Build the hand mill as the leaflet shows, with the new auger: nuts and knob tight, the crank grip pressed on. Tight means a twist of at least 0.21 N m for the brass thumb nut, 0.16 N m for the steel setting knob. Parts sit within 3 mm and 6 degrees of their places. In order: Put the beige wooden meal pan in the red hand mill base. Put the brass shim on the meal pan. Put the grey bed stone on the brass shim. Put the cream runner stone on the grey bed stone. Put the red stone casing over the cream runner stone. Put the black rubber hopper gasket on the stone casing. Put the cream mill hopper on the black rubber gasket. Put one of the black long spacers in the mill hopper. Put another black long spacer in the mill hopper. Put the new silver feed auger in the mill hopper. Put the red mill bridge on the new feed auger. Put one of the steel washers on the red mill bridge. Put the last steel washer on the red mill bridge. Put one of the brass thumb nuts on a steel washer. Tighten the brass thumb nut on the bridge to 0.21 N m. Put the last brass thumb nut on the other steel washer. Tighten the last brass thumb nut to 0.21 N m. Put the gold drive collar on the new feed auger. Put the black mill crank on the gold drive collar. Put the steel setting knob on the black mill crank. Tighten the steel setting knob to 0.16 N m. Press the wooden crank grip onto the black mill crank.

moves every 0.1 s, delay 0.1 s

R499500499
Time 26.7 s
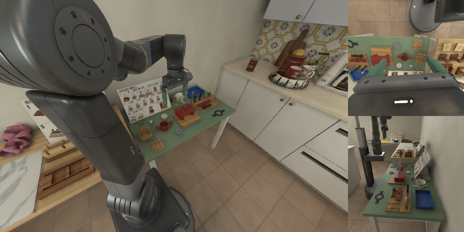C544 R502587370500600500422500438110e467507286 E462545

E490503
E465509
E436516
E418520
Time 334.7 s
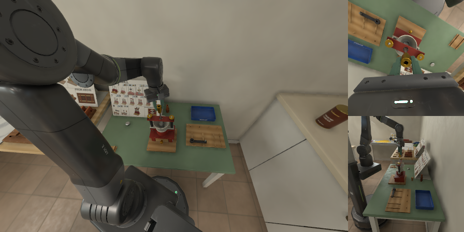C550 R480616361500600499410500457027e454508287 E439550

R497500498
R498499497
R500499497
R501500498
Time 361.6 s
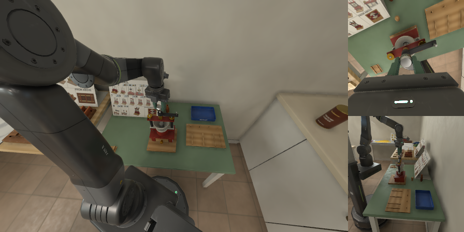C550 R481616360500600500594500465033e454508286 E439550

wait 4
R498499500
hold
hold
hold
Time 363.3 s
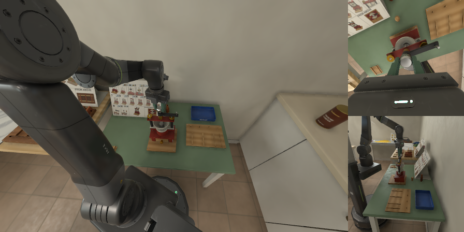C550 R480619361500600500594500465033e454509288 E439550

R499499499
hold
hold
hold
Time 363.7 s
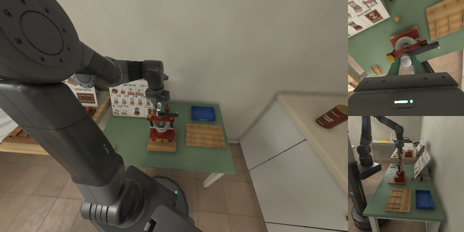C550 R480619361500600500594500465033e454509288 E439550

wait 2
R499500497
R498501496
R499501497
R500501499
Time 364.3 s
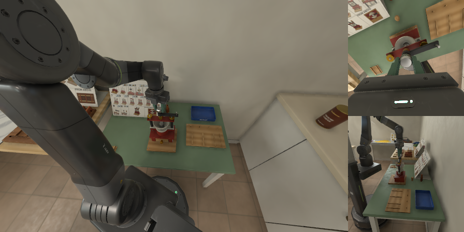C550 R480619360500600501594500465033e454508288 E439550

R501501501
R501500503
R500499503
R499499503
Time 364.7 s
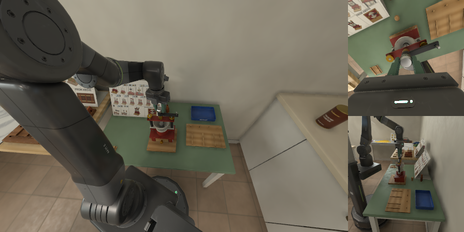C550 R481620361499600499594500465033e454509289 E439550

R498499503
R497499502
R496499501
R496499499
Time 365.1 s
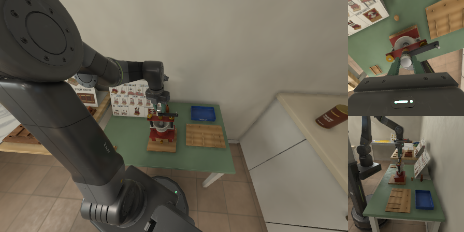C550 R480620361500600499594500465033e454509289 E439550

R497498498
R498498497
R498499499
R498499501
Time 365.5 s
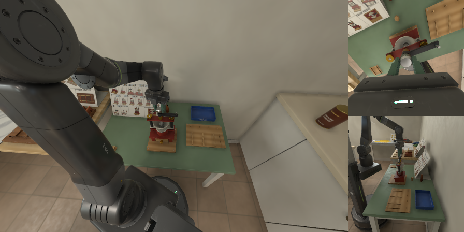C550 R480620360500600501594500465033e454508288 E439550

hold
hold
R499499501
R499499500
R499500499
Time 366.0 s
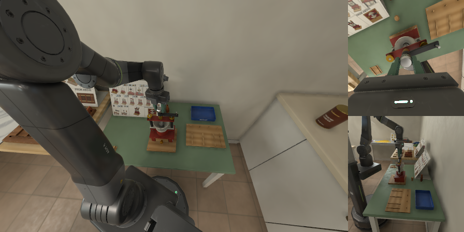C550 R480620360500600500594500465033e454509289 E439550

R499502499
R499503499
R499503499
R499503499
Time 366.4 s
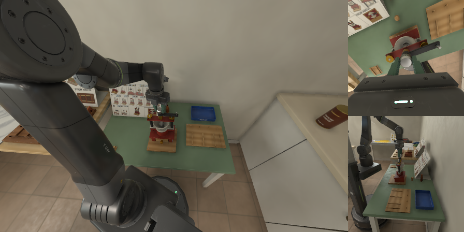C550 R480621360500600500594500465033e454509289 E439550

R499503499
R499503499
R499499499
hold
hold
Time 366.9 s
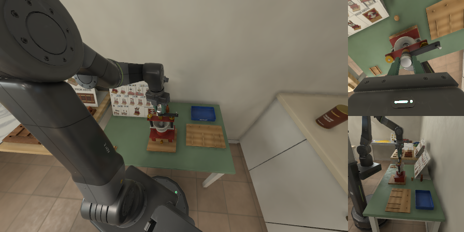C550 R481621360500600500594500465033e454509289 E439550

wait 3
R499499499500525500500
R499499499500550500500
R499499499500558500500
R498498499500558500500
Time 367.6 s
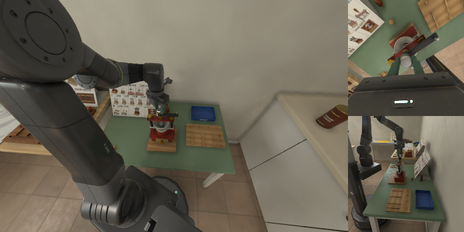C550 R481621360500600500567500426033e454509289 E439550

R499498500500559500500
R499498500500559500500
R499498500500559500500
R499498500500559500500
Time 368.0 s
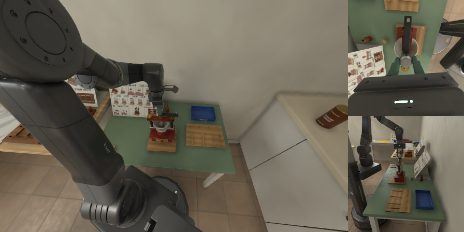C550 R481621360500600500484500401033e454509289 E439550

R499498500500559500500
R499498500500559500500
R499498500500560500500
R499498500500560500500
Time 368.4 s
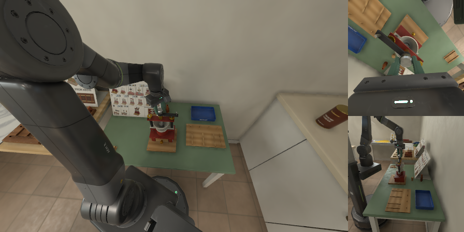C550 R481621360500600500413500450033e454509289 E439550

R500498500500559500500
R500498501500559500500
R500498501500559500500
R500498501501559500500
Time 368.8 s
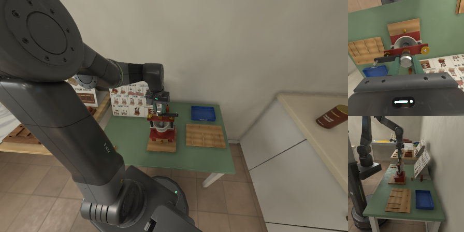C550 R481621360500600499407500537033e454509290 E439550

R500498501501559500500
R500498500500559500500
R500498500500559500500
R500498500500559499500
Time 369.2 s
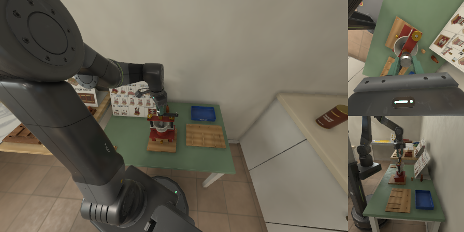C550 R481622360500600500471500596033e454509290 E439550

R500498500500559499500
R500498500500559500500
R500498500500559500500
R500498500500559500500
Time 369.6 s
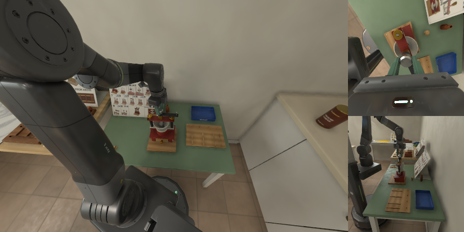C550 R481622360500600500556500583033e454509290 E439550

R500498500500560500500
R500498499500556500500
R500499499500534500500
R500498499500512500500
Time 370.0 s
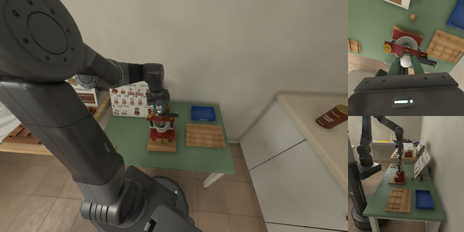C550 R481622360500600500599500515033e454509289 E439550

hold
hold
R500499499500500500515
R500499499500500500510
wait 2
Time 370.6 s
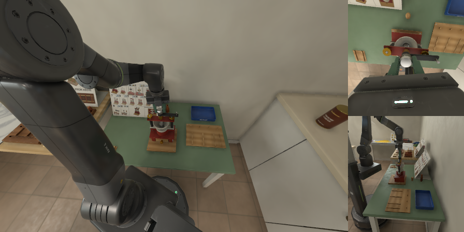C550 R481622360500600500599500510033e454509289 E439550

hold
hold
R499499499500496500500
R499499499500476500500
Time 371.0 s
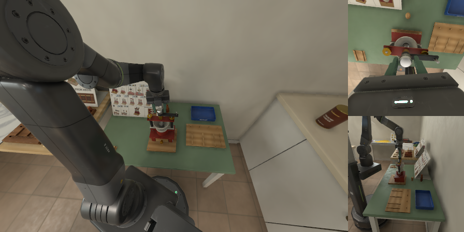C550 R481621360500600500599500511043e454509289 E439550

R499500500500456500500
R499500500500447500500
R499499499500445500500
R499499499500445500500
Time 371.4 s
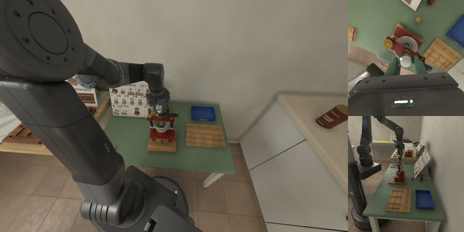C550 R481621360500600500573500569043e454509289 E439550

R500500499501445500500
R500500499500445500500
R500500499500446500500
R499500499500446500500
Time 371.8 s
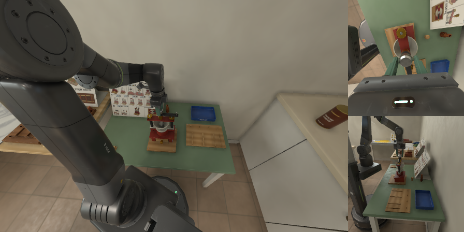C550 R481621360500600500498500600043e454509290 E439550

R499500499500445500500
R499499499500445500500
R500500499500445500500
R500500499500445500500
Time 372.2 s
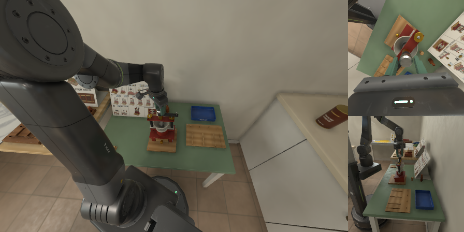C550 R481622360500600500425500566043e454509289 E439550

R499500500500445500500
R499499500500445500500
R499499499500445500500
R500499499500445500500
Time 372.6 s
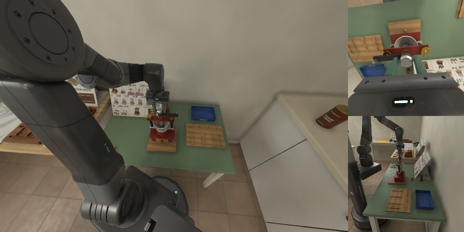C550 R481622360500600500401500488043e454509290 E439550

R500499499501445500500
R499499499501445500500
R499499499500445499500
R500499499500445499500
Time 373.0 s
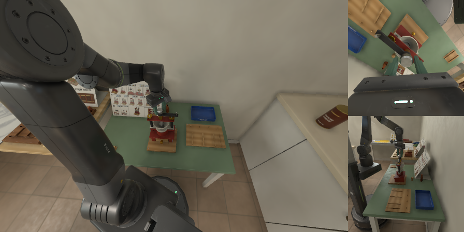C550 R481621360500600500442500419043e454509289 E439550

R500500500500446500500
R499499499500446500500
R499499499500445500500
R499499499500445500500
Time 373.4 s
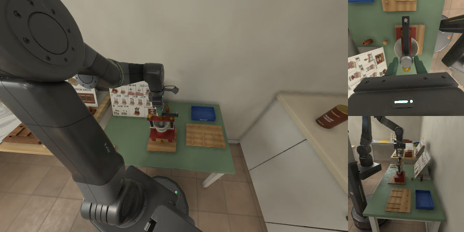C550 R481621360500600500521500402043e454509289 E439550

R499500499500445500500
R499500499500445500500
R500500499500449500460
R500499500501468500460
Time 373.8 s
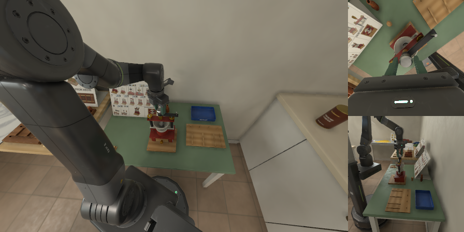C550 R481622360500600500586500449043e454509290 E439550

R500499500501489500460
R499500499500499500460
R500500499500500500490
R500500499500500500490
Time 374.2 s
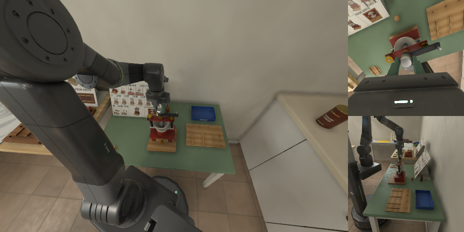C550 R481621360500600500594500466034e454509289 E439550

R500500499500504500490
R500500499500525500500
R500500499500548500500
R499500499500557500500
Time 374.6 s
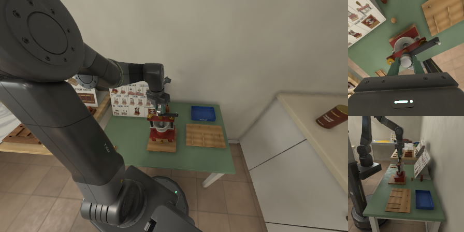C550 R481621360500600500575500434034e454509290 E439550

R499500499500559500500
R499500499500559500500
R499500499500559500500
R499500499500559500500
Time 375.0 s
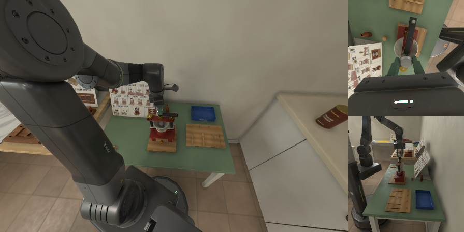C550 R481621360500600500496500400034e454509290 E439550

R499500500500559500500
R499500500500559500500
R499500501500559500500
R499500501500559500500
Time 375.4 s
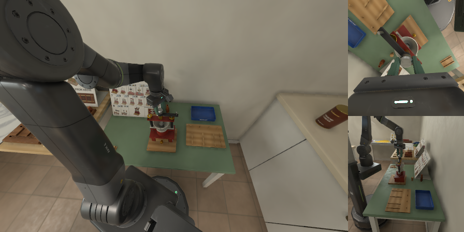C550 R481622360500600500420500440034e454509290 E439550

R499500501500559500500
R499500501501559500500
R500500502501559500500
R500500502500560500500
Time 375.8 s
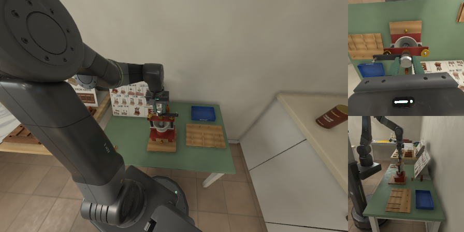C550 R481622360500600500403500525034e454509290 E439550

R500500502501560500500
R501500502501559500500
R501500502501559500500
R501500501501559499500
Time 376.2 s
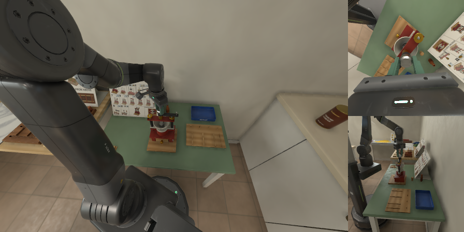C550 R481622360500600500459500591034e455509290 E439550

R501500501500559499500
R501500501500559500500
R501500500500559500500
R501500500500559499500
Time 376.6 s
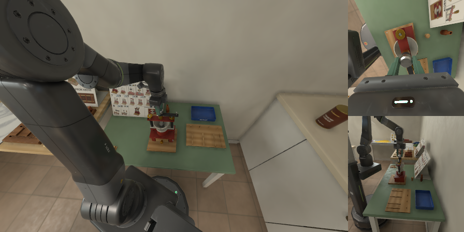C550 R481622360499600500546500589034e455509290 E439550

R501500499500559499500
R501500499500559500500
R500500499500555500500
R500500499500535500500
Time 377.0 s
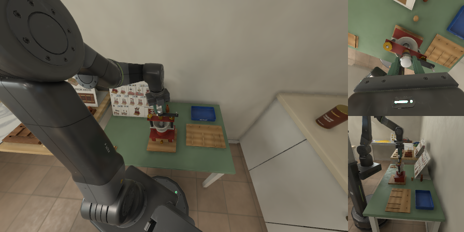C550 R481622360500600500597500522034e455509290 E439550

hold
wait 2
R500500498500500500514
R500500498500500500509
hold
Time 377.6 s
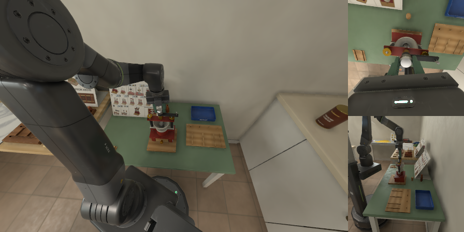C550 R481622360500600500599500511034e455509290 E439550

hold
R499499500500487500500
R499499500500463500500
R500500500500446500500
